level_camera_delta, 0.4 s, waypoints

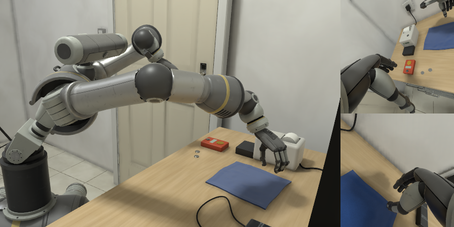R 313 399 770, 0 100 0, 78 0 -62, 31, tips 13 18 104, 18 61 106, 3 61 105, -10 61 102, -23 63 92. L 4 240 1079, 0 100 0, -99 0 -15, 81, tips 13 10 103, 18 -89 104, 3 -90 105, -11 -90 102, -24 -88 86. Camera 500, 1 30 95, 100 -3 0

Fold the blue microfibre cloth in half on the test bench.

R528536507500506500501t500499500i500500500m500499500r500500500l500500500 L500500500500500500500
